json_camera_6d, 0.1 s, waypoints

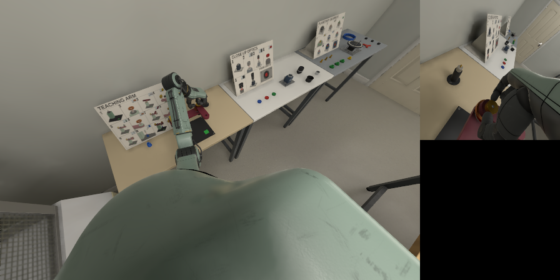R -76 -211 862, 0 50 87, 84 -47 28, 16, tips 24 33 129, 23 82 130, 8 53 76, -14 50 68. Base. Head -34 60. Camera 829, 0 -50 -87
{"arm": {"position": [-0.076, -0.211, 0.862], "rotation": [-0.549, -0.723, 0.419, 0.836, -0.475, 0.275], "gripper": 0.016, "thumb": [0.024, 0.033, 0.129], "index": [0.023, 0.082, 0.130], "middle": [0.008, 0.053, 0.076], "ring": [-0.014, 0.050, 0.068]}, "base": [0.000, 0.000, 0.000], "head": [-0.595, 1.049]}

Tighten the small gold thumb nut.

{"arm": {"position": [-0.075, -0.211, 0.861], "rotation": [-0.950, -0.270, 0.156, 0.312, -0.825, 0.471], "gripper": 0.016, "thumb": [0.024, 0.034, 0.129], "index": [0.022, 0.081, 0.130], "middle": [0.008, 0.054, 0.076], "ring": [-0.013, 0.050, 0.069]}, "base": [0.000, 0.000, 0.000], "head": [-0.592, 1.049]}
